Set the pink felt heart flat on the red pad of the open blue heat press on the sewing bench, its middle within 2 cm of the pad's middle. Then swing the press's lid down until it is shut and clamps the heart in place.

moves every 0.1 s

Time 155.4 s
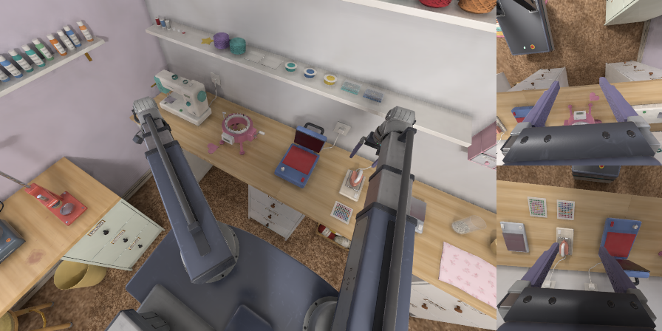C558 R620674365500600500414500551080e608611340 L415674375500600500414500551080e428611350

R500496498 L500496498
R501496501502500499500 L501496504
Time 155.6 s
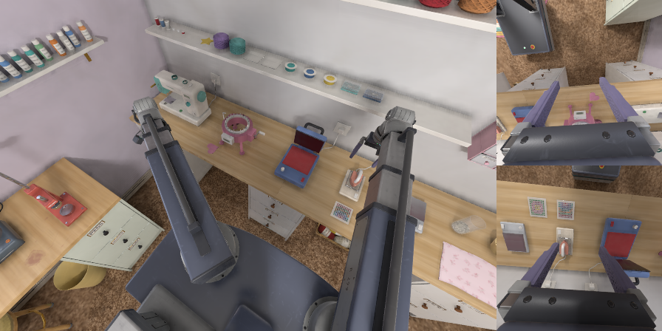C558 R620674365500600500414500551080e609611340 L416674375500600500414500551080e428611350

R502496502505500498500 L504496509500498500497
R504494504510499495500 L508495521500497500500
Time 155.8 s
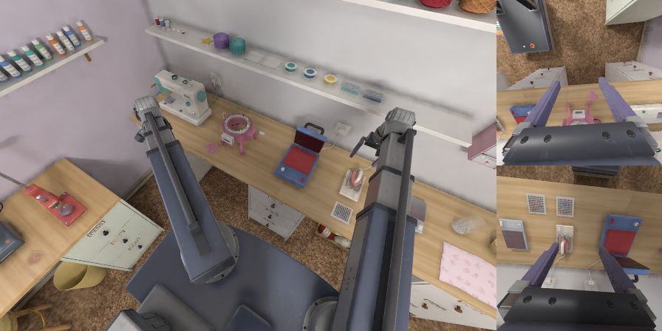C558 R621674366502600505414499551080e608611338 L417674378500600500413500549077e429611352

R506491507516499492500 L512495534501495500497
R506487510521498489500 L515496546501493500500
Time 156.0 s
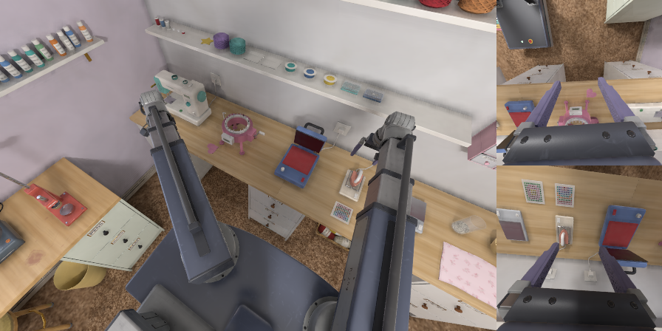C558 R622673369509598518413499550080e606611334 L419674387500600500411500546074e430611359

R506480512524498487500 L518496552500492500496
R506474511525499487500 L518495554500493500500
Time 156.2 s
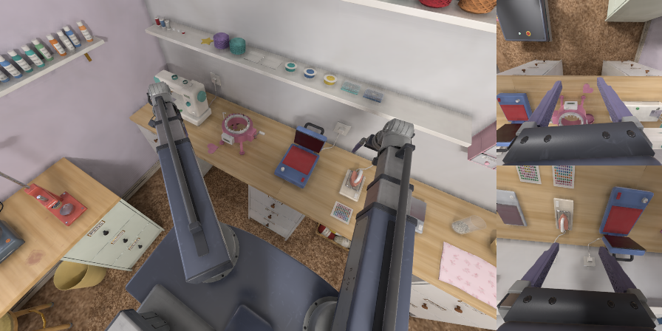C558 R623669371517592534413498549080e602611326 L423675399500600500409500541070e432611369

R506468509525499486500 L517495555501493500497
R505463505525499486500 L517495555501492500500
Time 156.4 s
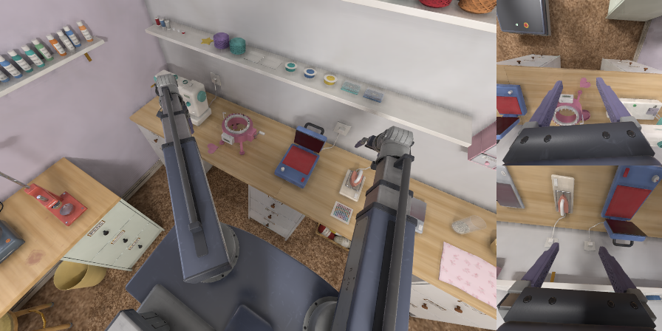C558 R624663373526583550412498548080e598611318 L426675411500600500407500536067e434611381

R503458502525498486500 L517494554500492500500
R501454498525498486500 L517494553500492500500
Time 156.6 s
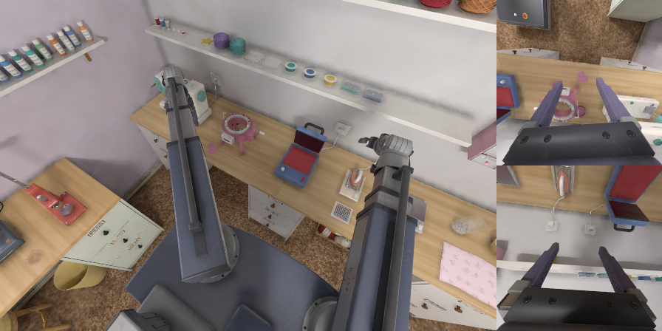C558 R625655374532569564411498546080e594611310 L430675422499600499405500530067e437611392

R500451495524499486500 L517494552501493499496
R498453492522499488500 L516494546501494499500
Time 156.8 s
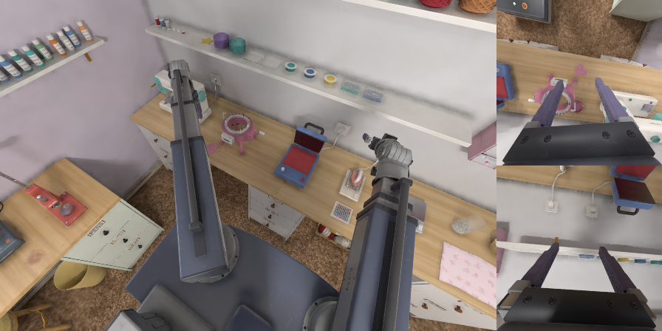C558 R624648373536558573411499545080e590611302 L432675431500600500404500527063e439611403

R497458490518499490500 L513493538501494500500
R498467491513500492500 L509493527501496500500
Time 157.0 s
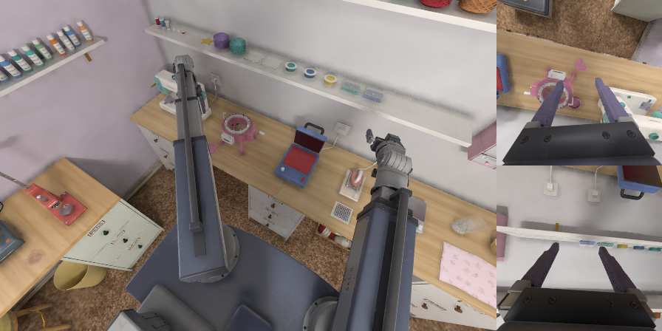C558 R623638371540543581411500545080e587611296 L436675441500600500402500521063e441611412

R499477493509500495500 L506493516501497500500
R499486495505500498500 L503493507
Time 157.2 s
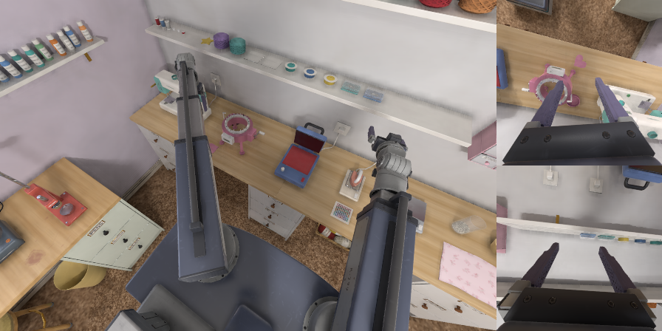C558 R623635371541538583411500545080e586611294 L436675444500600500402500520063e442611416

L502493502500500500503
hold
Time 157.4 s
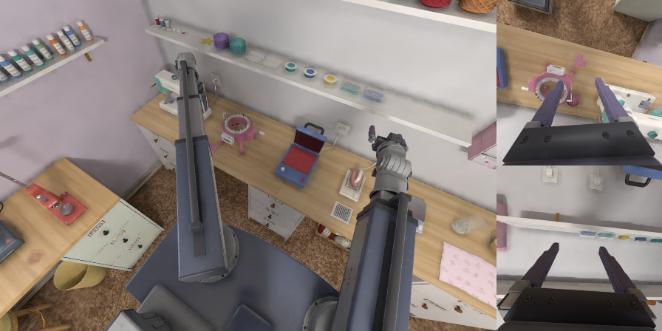C558 R623634371542536583411500545080e585611293 L437675445500600500402500520063e442611417

hold
L500493498500500500497
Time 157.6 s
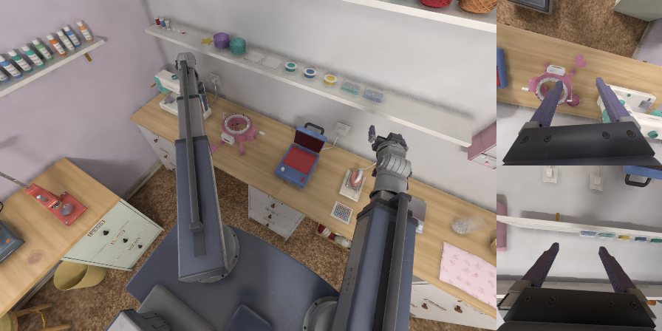C558 R623634371542536583411500545080e585611293 L437675445500600500402500520066e442611417

hold
hold
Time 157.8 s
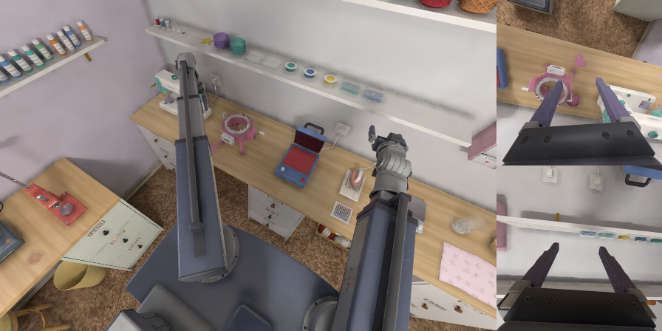C558 R623634371542536583411500545080e585611293 L437675445500600500402500520063e442611417

hold
hold
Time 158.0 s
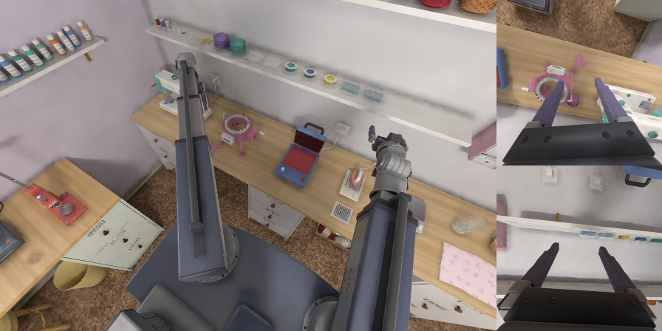C558 R623634371542536583411500545080e585611293 L437675445500600500402500520062e442611417

R499498495 L500494498
R499501495 L500496498
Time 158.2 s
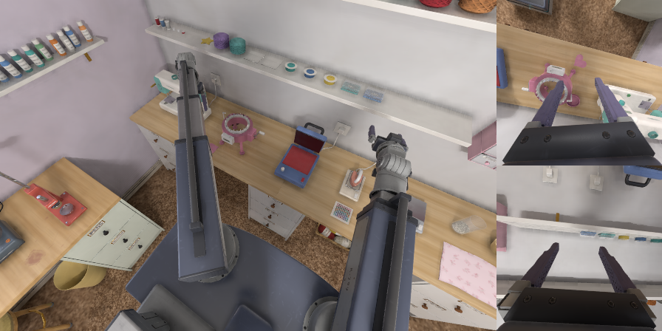C558 R623634371542536583411500545080e585611293 L436675445500600500402500520062e442611417

R500505495e502507508 L501500498e501507511
R500509495e502511509 L501504499e501511511
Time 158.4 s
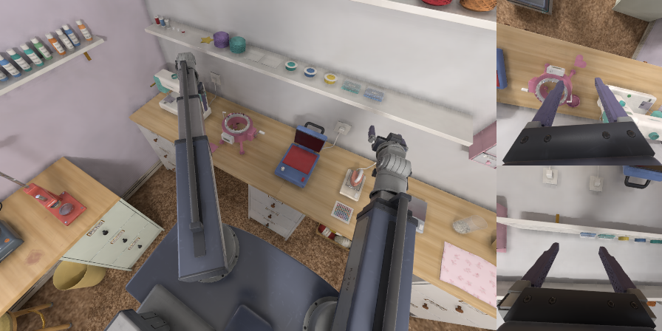C558 R623634371542536583411500545080e585610293 L437675445500600500402500520062e442610417

R500512495e502515509 L501508499e501515512
R499515495e501518509 L500511499e500518511
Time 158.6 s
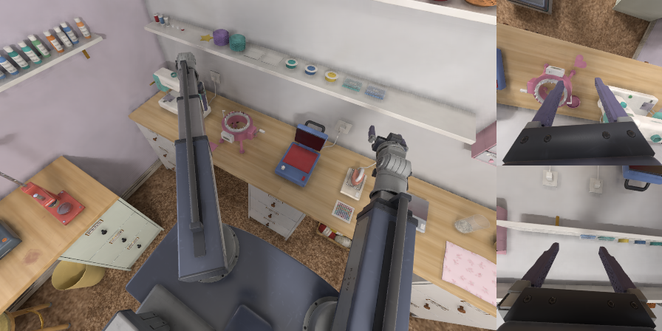C558 R623634371542536583411500545080e585610293 L437675445500600500402500520062e442610417

R499519495e502520509 L500515498e500520511
R500522496e502522510 L500518498e500522511
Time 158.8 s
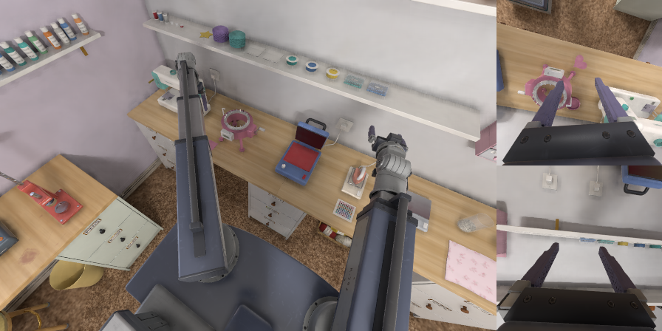C558 R623634371542536583411500545080e585609293 L437675445500600500402500520062e442609417

R500525496e503523510 L500521498e501523511
R500526496e503523510 L500523499e501523511
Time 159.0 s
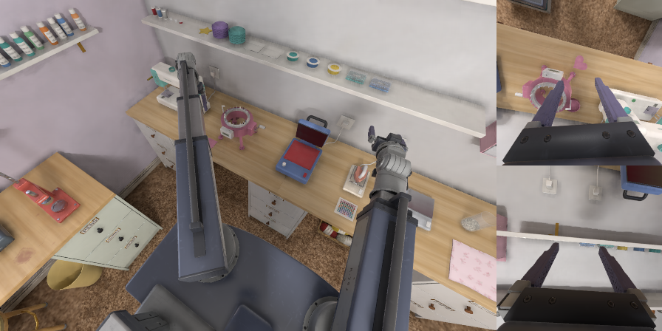C558 R623635371542537583411500545080e585610294 L436675445500600500402500520062e442610417

R500525496e502522510 L500522499e501522511
R500523496e502522510 L501523499e501522511
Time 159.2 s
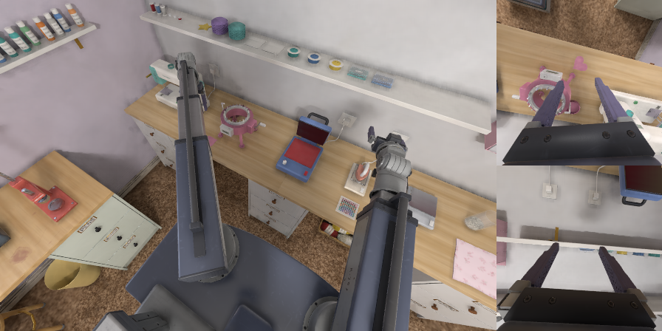C558 R623635371542538583411500545080e585610294 L436675445500600500402500520062e442610417

R500522496e502523509 L501522498e501523510
R500523497e502523510 L500523498e501523510
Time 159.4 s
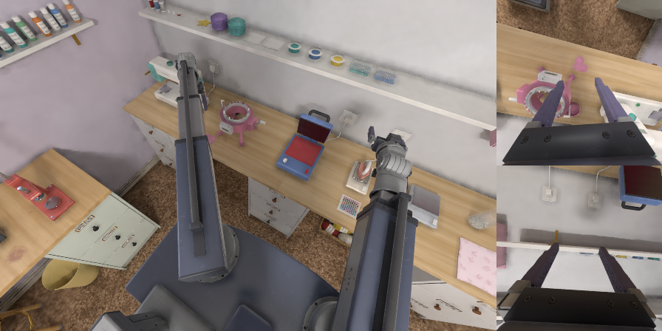C558 R623635371542538583411500545080e585609294 L437675445500600500402500520062e442609417

R500523497e502523510 L500523498e500523510
R500523497e502522509 L500522499e501522511
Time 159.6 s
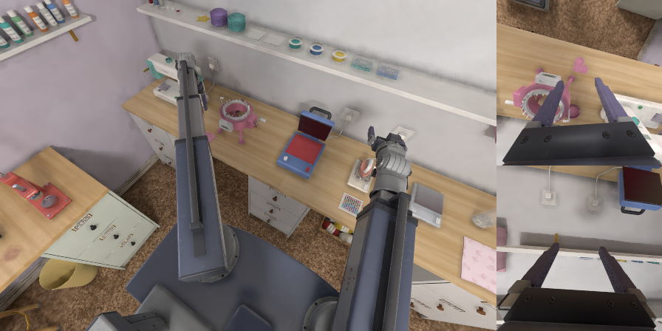C558 R623635371542538583411500545080e585610294 L437675445500600500402500520062e442610417

R500523496e502523509 L501522499e501523511
R500523496e502523509 L501523499e501523510
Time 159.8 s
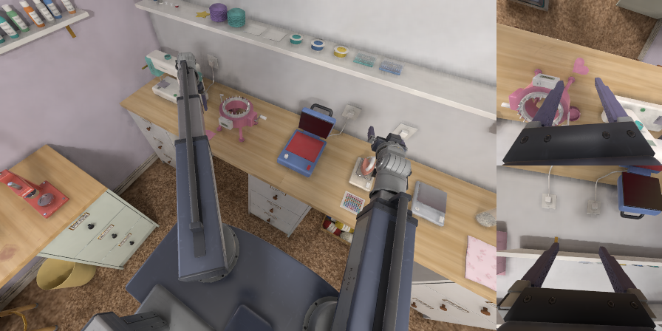C558 R623635371541538583411500545080e585609294 L437675445500600500402500520062e442609417

R501523497e502523509 L500523498e501523510
R501523497e502522510 L500523498e500522510
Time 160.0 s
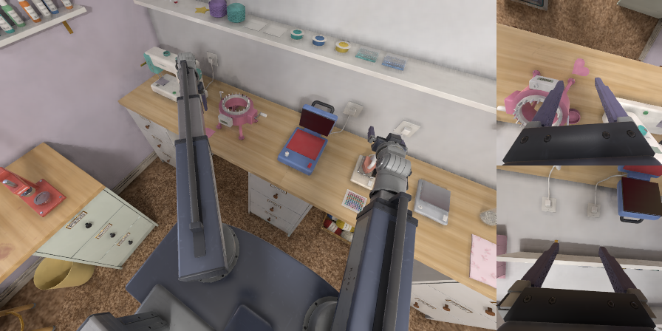C558 R623635371542538583411500545080e585609294 L437675445500600500402500520062e442609418

R500522497e502523509 L500522499e500523510
R500522497e502523509 L500522499e501523510
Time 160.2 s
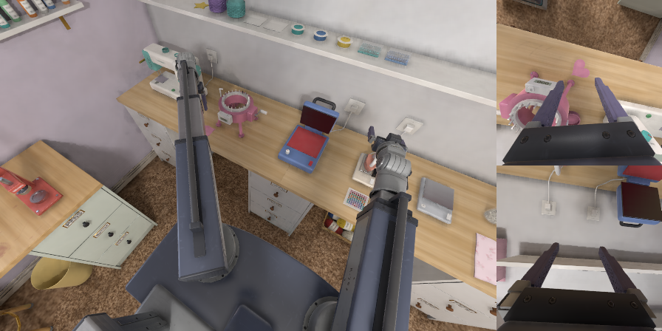C558 R623635371542538583411500545080e585610294 L437675445500600500402500520062e442610418

R500523497e502523509 L500522499e501523510
R500523497e502523509 L500523498e501523509
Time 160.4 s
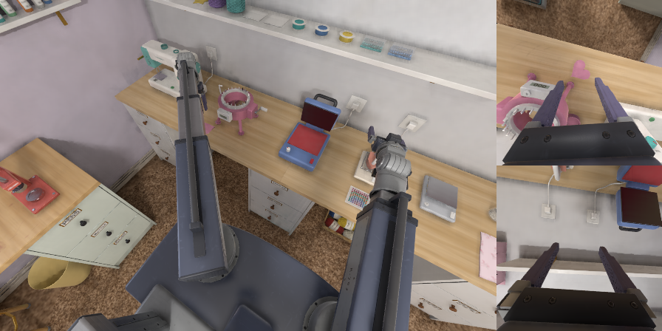C558 R623635371541538583411500545080e585610294 L436675445500600500402500520062e442610418

R500523497e502522509 L501522499e501522509
R500523497e502523509 L501523499e501523510
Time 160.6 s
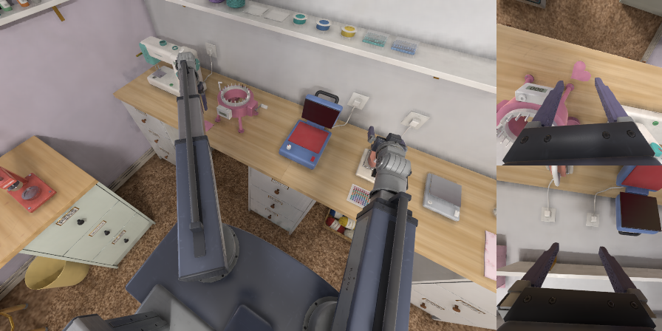C558 R623635371542538583411500545080e585611294 L437675445500600500402500520062e442611418

R500523497e502523509 L500522499e501523510
R500522497e502523509 L500522498e500523509
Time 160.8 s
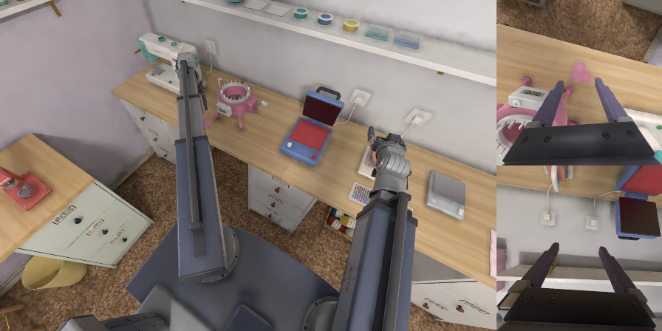C558 R623635371542538583411500545080e585609294 L437675445500600500402500520062e442609418

R501521497e502522509 L500521498e500522509
R501522497e502522509 L500522499e501522509
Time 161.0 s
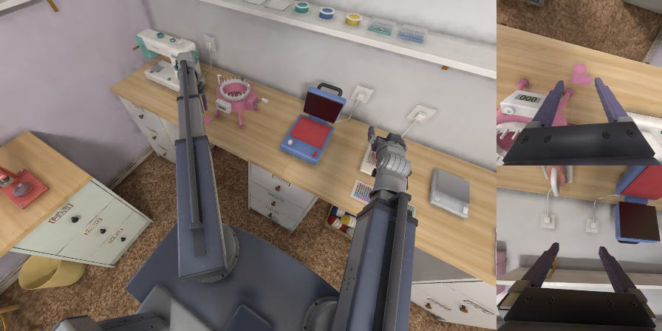C558 R623635371542537583411500545080e585610294 L437675445500600500402500520062e442610418

R500523497e502522509 L500522499e501522510
R500524498e502523509 L500523499e501523509
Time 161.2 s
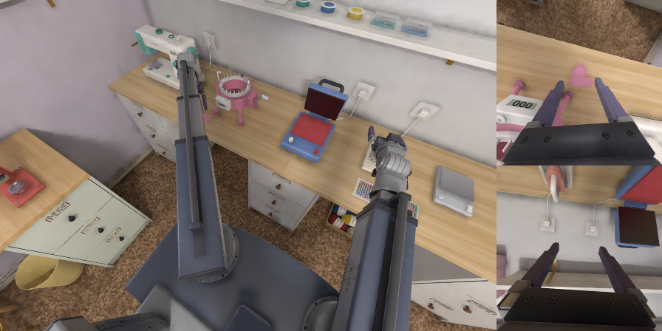C558 R623635371542538583411500545080e585609294 L437675445500600500402500520062e442609418

R500522498e502523509 L501522499e501523509
R500522498e502523508 L501522499e501523509
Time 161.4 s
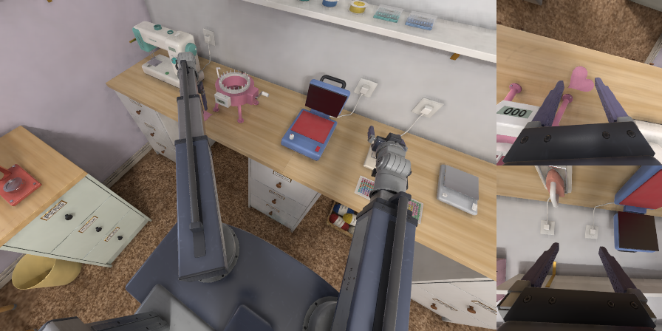C558 R623635371542537583411500545080e585610295 L437675445500600500402500520062e442610418

R500523497e502522508 L500522499e501522509
R501523497e502522508 L500522499e500522508
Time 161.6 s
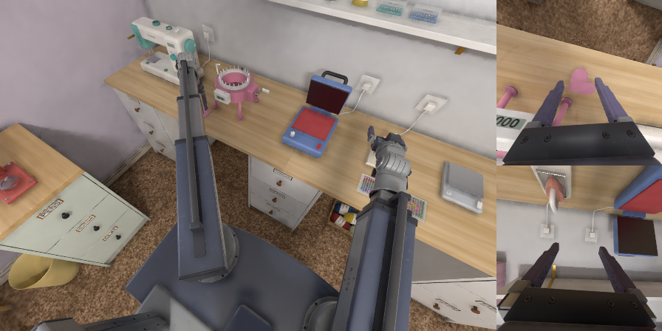C558 R623635371541538583411500545080e585611295 L437675445500600500402500520062e442611418

R501521497e502522508 L500521499e500522508
R500519498e502522508 L500519499e501522508
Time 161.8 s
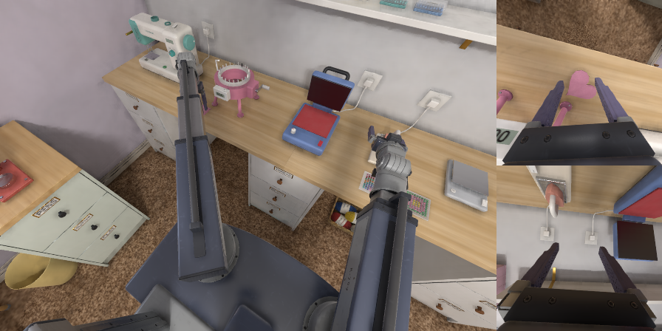C558 R623635371542537583411500545080e585609295 L437675446500600500402500520062e442609418

R500517498e501522507 L500515499e501522508
R500513498e501517507 L500510499e501517508
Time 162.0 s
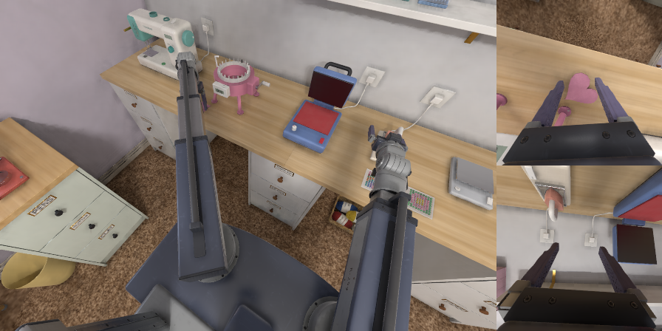C558 R623634371542536583411500545080e585610295 L437675446500600500402500520062e442610419

R500508497e502511507 L501504498e501511508
R500503497 L501499498
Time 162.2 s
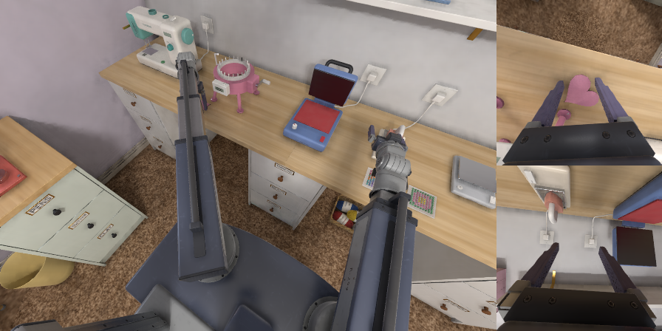C558 R623634371542536583411500545080e585610295 L437675445500600500402500520062e442610419

R500500497
L500494499
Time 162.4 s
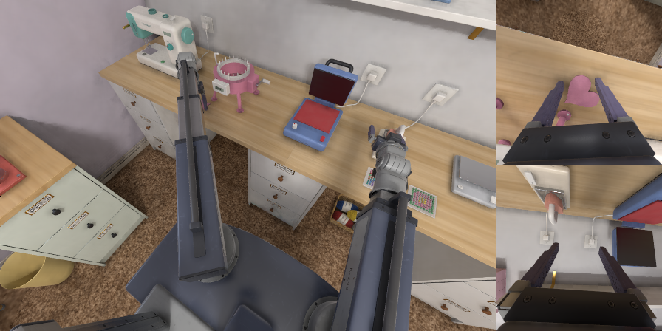C558 R623634371542536583411500545080e585611295 L437675445500600500402500520062e442611418

hold
hold
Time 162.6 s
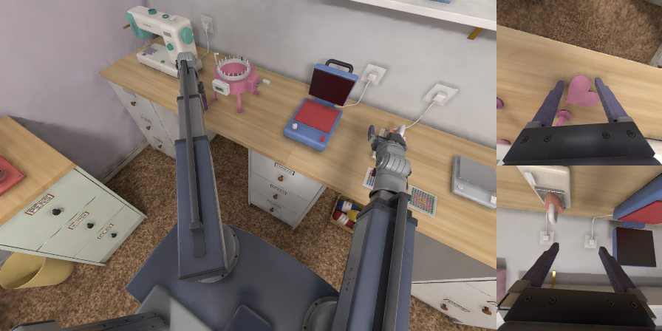C558 R623634371542536583411500545080e585611295 L437675445500600500402500520062e442611418

hold
R500499497 L500495499
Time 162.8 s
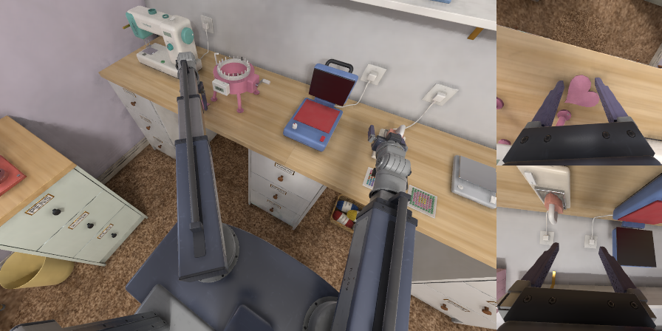C558 R623634371542536583411500545080e585611295 L437675445500600500402500520062e442611418

R501500497 L500496499
R501501497 L500497499
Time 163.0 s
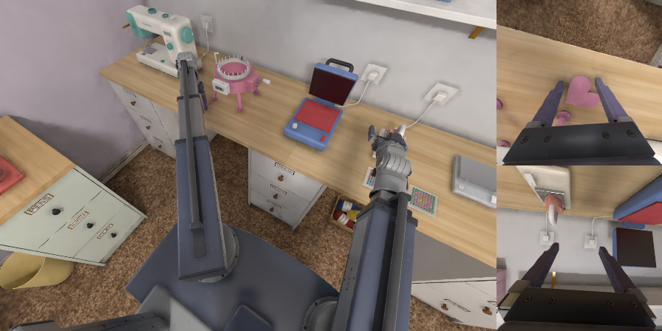C558 R623634371542536583411500545080e585611295 L437675445500600500402500520062e442611418

R500501497 L500496499
R500501497 L500497499
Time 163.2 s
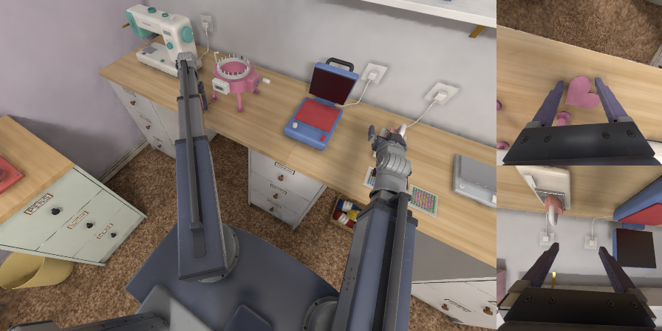C558 R623634371542536583411500545080e585611295 L437675445500600500402500520062e442611419

R500500498 L500496499
R500500498 L500495499
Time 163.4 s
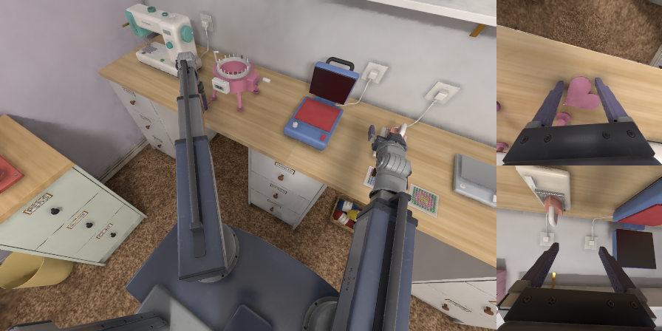C558 R623634371542536583411500545080e585611295 L437675446500600500402500520062e442611419

L500494499
hold
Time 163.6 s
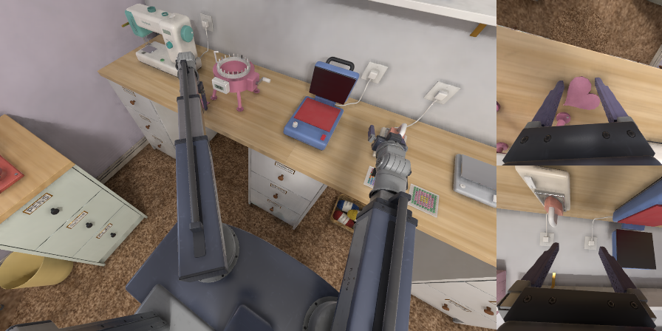C558 R623634371542536583411500545080e585611295 L437675446500600500402500520062e442611419

hold
L500493499501500500497
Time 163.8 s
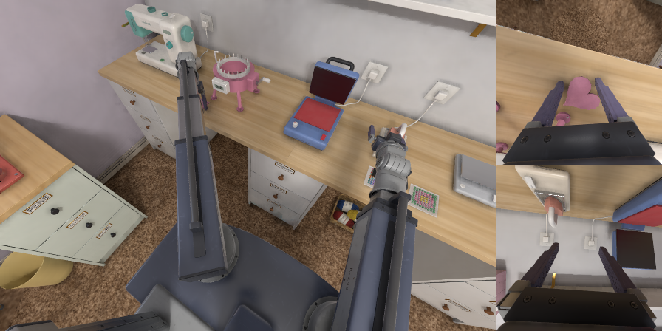C558 R623634371542536583411500545080e585611295 L437675446500600500402500520062e442611419

L500493499501500500496
L501493499500500500508
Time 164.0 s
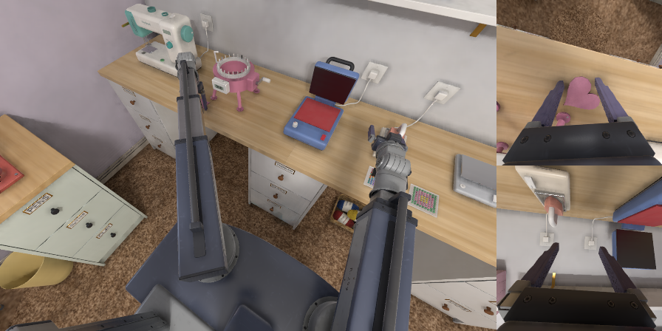C558 R623634371542536583411500545080e585611295 L437675446500600501402500520062e442611418

hold
L500493499500500500497
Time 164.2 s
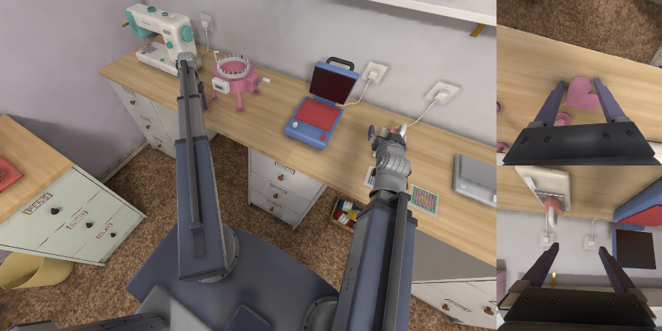C558 R623634371542536583411500545080e585611295 L437675446500600500402500520058e442611418

hold
hold
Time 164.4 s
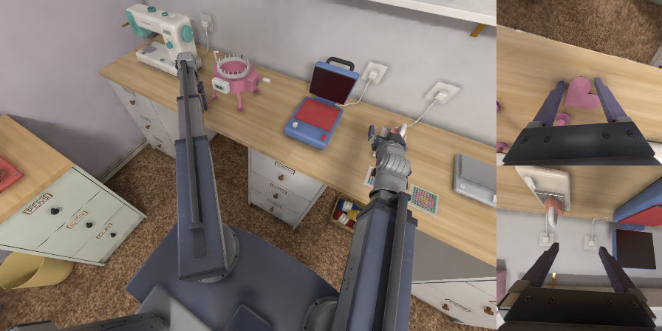C558 R623634371542536583411500545080e585611295 L437675446500600500402500520058e442611418

hold
L501493499500500500497
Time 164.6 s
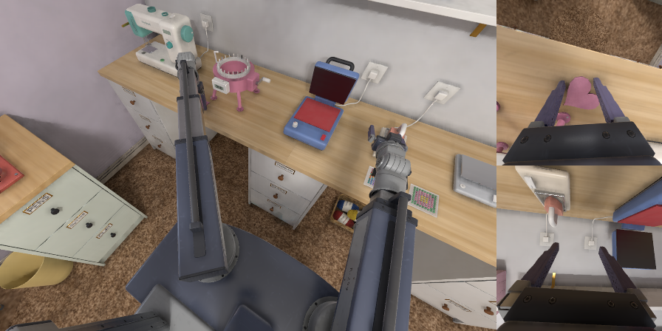C558 R623634371542536583411500545080e585611295 L437675446500600500402500520053e442611418

hold
L500493499500500500497
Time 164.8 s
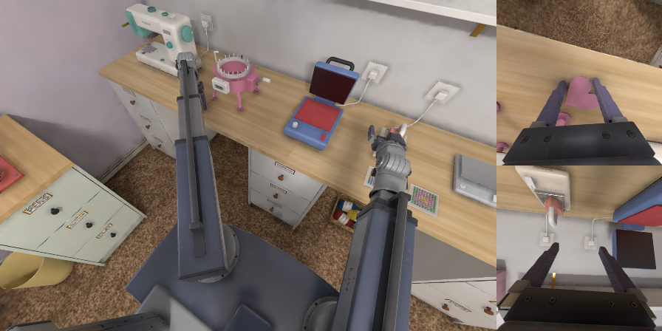C558 R623634371542536583411500545080e585611295 L437675446500600500402500520050e442611418

hold
L500493499500500500497
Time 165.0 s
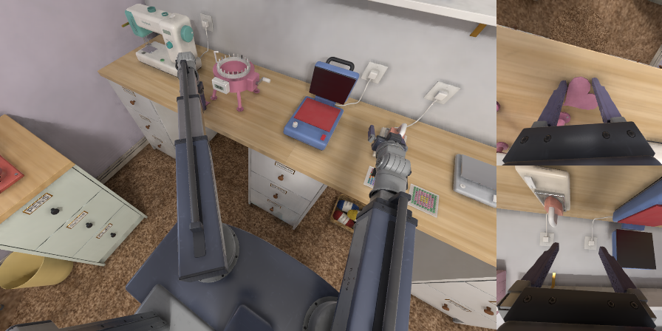C558 R623634371542536583411500545080e585611295 L437675446500600500402500520048e442611419

hold
hold
